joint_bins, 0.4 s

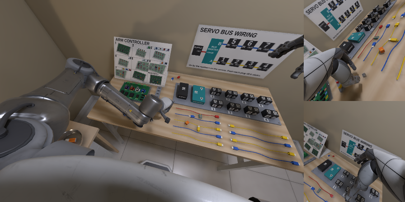R joints 56 94 -43 97 -71 59 -166, 584 -367 389, -5 29 -95, 99 17 0, 104, tips 9 -10 133, 25 112 135, 6 113 135, -11 113 131. L joints 62 42 -100 132 10 -75 95, 465 17 58, 3 -1 -100, -90 44 -3, 11, tips 15 -31 134, 17 -70 135, 6 -47 80, -11 -44 71. Torso joints 753. Base. Head 14 54. Camera 126 16 641, 56 15 -82, 25 -97 0

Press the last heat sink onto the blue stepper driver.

128 128 128 128 128 128 128 255 128 128 128 128 128 128 128 128 128 128 128 128 130 126 126 128 128 127 130 27 128 128 128 128 128 128 128 128 128 128 128 128 128 128 128 128 128 128
